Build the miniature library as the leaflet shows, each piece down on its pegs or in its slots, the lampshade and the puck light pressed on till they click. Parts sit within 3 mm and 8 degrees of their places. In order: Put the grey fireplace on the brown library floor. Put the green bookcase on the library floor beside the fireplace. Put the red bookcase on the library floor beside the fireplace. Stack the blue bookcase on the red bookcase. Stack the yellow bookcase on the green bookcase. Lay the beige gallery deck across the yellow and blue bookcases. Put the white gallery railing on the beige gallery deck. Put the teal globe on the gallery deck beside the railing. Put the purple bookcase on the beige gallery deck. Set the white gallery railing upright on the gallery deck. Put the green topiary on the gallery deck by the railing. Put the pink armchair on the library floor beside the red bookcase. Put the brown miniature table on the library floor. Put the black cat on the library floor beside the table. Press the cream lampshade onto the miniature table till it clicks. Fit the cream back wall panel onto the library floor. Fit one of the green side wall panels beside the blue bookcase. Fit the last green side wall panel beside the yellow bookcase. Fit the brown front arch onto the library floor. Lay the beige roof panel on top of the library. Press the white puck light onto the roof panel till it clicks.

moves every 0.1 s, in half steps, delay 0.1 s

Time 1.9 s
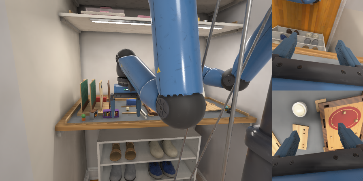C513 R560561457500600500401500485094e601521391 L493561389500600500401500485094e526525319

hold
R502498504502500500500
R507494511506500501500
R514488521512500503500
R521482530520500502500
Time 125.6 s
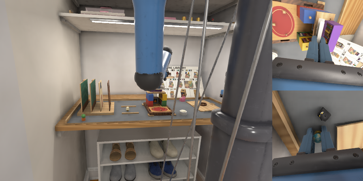C513 R651581468500600500401500487020e622518394 L537547473495592539488460591007e515518378

L501502506471500495500
L499502506472500497500
L499502506472500497500
L499502506471500495500
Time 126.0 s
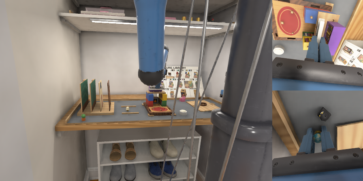C513 R651581468500600500401500487020e622518394 L537547474498598521487479597007e517516388

L499502508475500497500
L497504508480500498500
L498504504486500498500
L498504502492500499500
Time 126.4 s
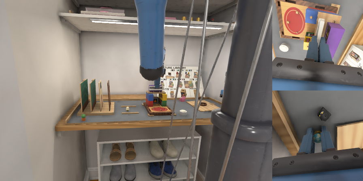C513 R651581468500600500401500487020e622518394 L536548476500600503487497599007e519512399

hold
L500500500
hold
hold
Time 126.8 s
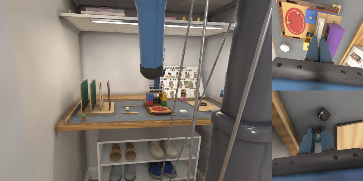C513 R651581468500600500401500487020e622518394 L536549476501600501487500599007e519512401

L500502498
L500506496
L502506496502498500500
L502504498
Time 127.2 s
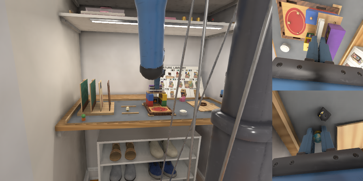C513 R651581468500600500401500487020e622518394 L536550476501600501487499599007e519512400

hold
hold
L500500500
L500502500
L500504500
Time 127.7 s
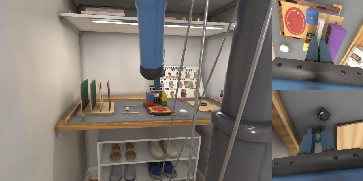C513 R651581468500600500401500487020e622518394 L537550476501600502486499599007e519512400

hold
L500502498
L500504498
L500504500
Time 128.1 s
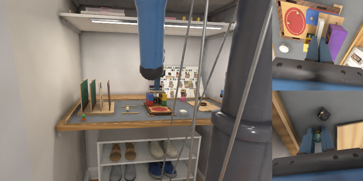C513 R651581468500600500401500487020e622518394 L537551476501600502486499599007e518512399

L500504500
L500504500
L500504500
L500504500
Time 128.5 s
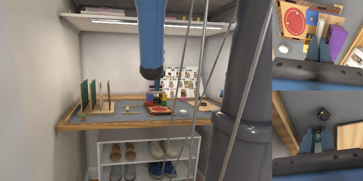C513 R651581468500600500401500487020e622518394 L537552476501600502486499599007e518512399

hold
hold
hold
L500504500500500500500
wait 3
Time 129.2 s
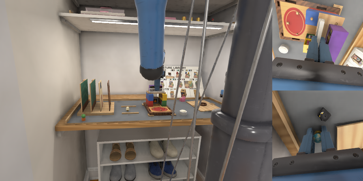C513 R651581468500600500401500487020e622518394 L537552476500600502486498599007e519512399

L500500500
hold
hold
hold
L500500500500500500508
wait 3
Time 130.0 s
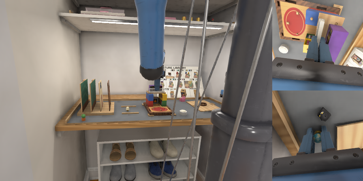C513 R651581468500600500401500487020e622518394 L537552476500600502486498599007e519512399

hold
hold
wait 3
L498496500
L498492500
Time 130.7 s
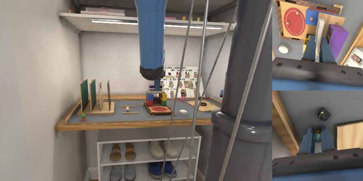C513 R651581468500600500401500487020e622518394 L537552476500600502486498599015e519512399

L500488500
L500484500
L502482498
L500484498
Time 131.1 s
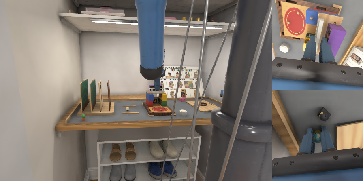C513 R651581468500600500401500487020e622518394 L536549476500600502486498599015e519512400

L500486498
L500490498
L500494500
L500496500
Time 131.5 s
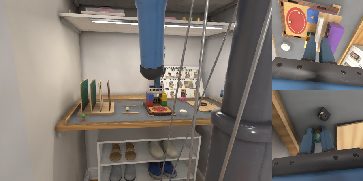C513 R651581468500600500401500487020e622518394 L537546475500600502486498599015e519512400

hold
hold
hold
R498488500 L490500497
R496474500 L475500493502500500500
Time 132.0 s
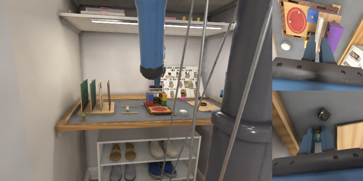C513 R651581468500600500401500487020e622518394 L537546476500600502486498599015e519512401

R494456501 L458500484504500502500
R490444501 L447500478504498502505
R474444501 L444502470504490500500
R456454501 L448504465504480500500
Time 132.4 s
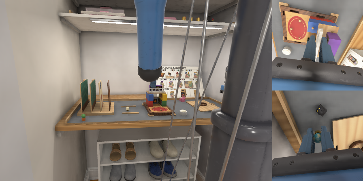C513 R650572468500600500401500487020e621518393 L528546472500600504485496599015e516514396

R437468499 L454506465502474500500
R425480496 L458510464502470500503
R419484495502500502500 L460510464502468498500
R417482497 L462510464500468498504
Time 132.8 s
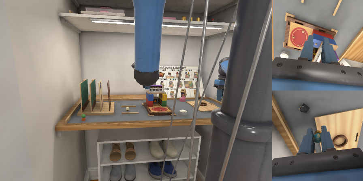C513 R634564468501600501401501487020e618518390 L516548464500600506464494593023e512517384

R417482497 L464508462500468500500
R419484497 L462508462502468500503
R419486497 L460508462502468498500
R417486495 L458508462500468498503
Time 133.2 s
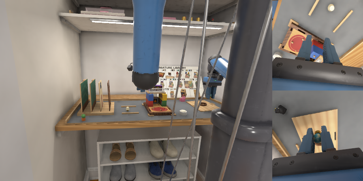C513 R618561467501600501401501487020e617518388 L509550456499600507445494583030e511518377

R417482497 L458510462500468498500
R417480497500502502500 L460510462502470500503
R419482495 L460510462502470500500
R419486495500500502500 L460510462500468498500
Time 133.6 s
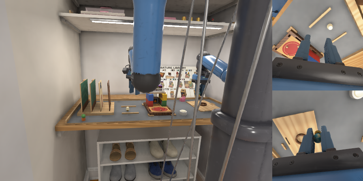C513 R600557466500600502401501488020e616518390 L500552448499600508426494567036e511519368

R419486497 L456512463500468498500
R419484497500500502500 L450516465498468500500
R419486497 L444518468496468500500
R417488499 L442518468496470498505
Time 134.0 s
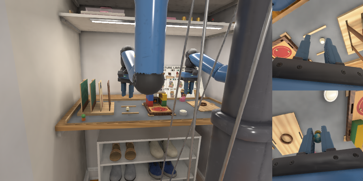C513 R579553465500600502401500488020e611518395 L488555439498600507410495544036e513518361

R415492499 L442518468496468498500
R415494497500500500500 L442520466496468498500
R415496497 L442520466496470498496
R415498497498500500500 L442520466496468500500
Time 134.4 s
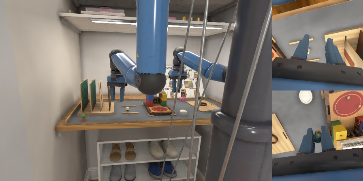C513 R563552465500600502401500488020e606516400 L476559432499600504403498524041e514518361

R415500497 L442520468496468500500
R415500497498500500500 L440518470496470498507
R417500499 L433516475496476498500
R422500501498500500500 L427518478498484500500
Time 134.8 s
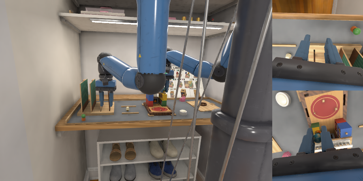C513 R544552464501600501401501488020e596513407 L463564425500600501400500500037e514518364

R435504509 L424518482498488502500
R450508518500500500500 L424518484498492502500
R468508518 L430516489500494502500
R481506512 L445512492500496500500
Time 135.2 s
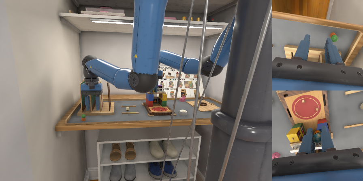C513 R529553466502600500401502488020e586508412 L446568420500600500401500489038e508518370

R493504507 L461506494500498500500
R498500502 L475504495500498502500
L490502497
hold
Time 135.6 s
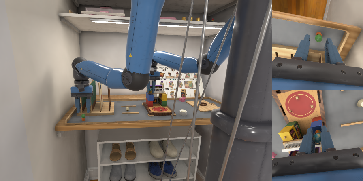C513 R526554468501600500401501488020e584506414 L437570419500600500401500487038e502518373

hold
R502502500 L500500500
hold
R504502500
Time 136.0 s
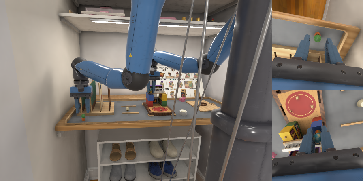C513 R526554467501600500401501488020e584506414 L436570419500600500401500487038e502518373

R504502500
hold
hold
R500500500
R500502500
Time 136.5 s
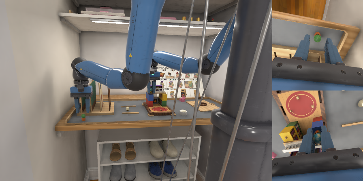C513 R527555467501600500401501488020e584507414 L436570419500600500401500487038e502518373

R500502500
R500502500
R500504500
hold
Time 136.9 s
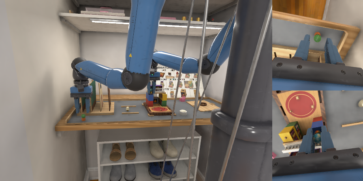C513 R527555468501600500401501488020e584507414 L436570419500600500401500487038e502518373

R500502500
R500502500
R500502500
R500502500
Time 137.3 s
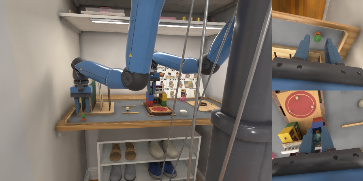C513 R527556468501600500401501488020e584507414 L436570419500600500401500487038e502518373

R502504500
hold
R500502498
R500502498
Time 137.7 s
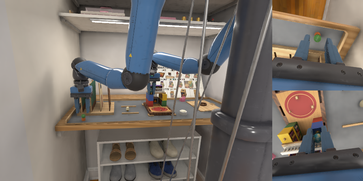C513 R527557468501600500401501488020e584507414 L436570419500600500401500487038e502518373

R500502500
R500504500
hold
hold
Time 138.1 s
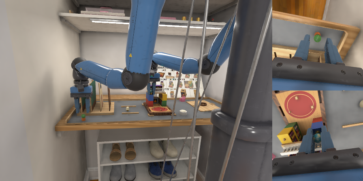C513 R527557468501600500401501488020e584507414 L436570419500600500401500487038e502518373

R502502500
hold
hold
R500502500500500500515
R500502500500500500514
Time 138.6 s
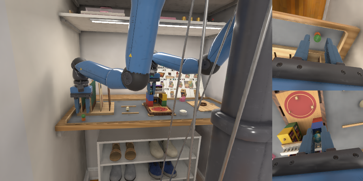C513 R527557468501600500401501488020e584507414 L436570419500600500401500487038e502518373

hold
hold
hold
hold
hold
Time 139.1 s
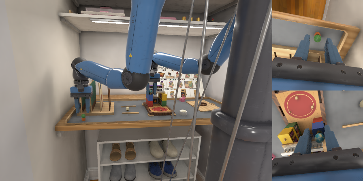C513 R527557468501600500401501488034e584507414 L436570419500600500401500487038e502518373

hold
R503496488 L500502500500500500497
R503492475 L500506502500500500507
R512488464 L500508502
R526484461500496500500 L500510500
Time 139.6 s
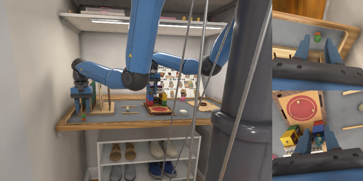C513 R527556464501600500401501488034e585508412 L436571419500600500401500487038e502518373

R550488476502486500500 L500514500
R572494498502476502500 L500516498
R584496511502474502500 L500516498
R586496515502474502500 L502514500
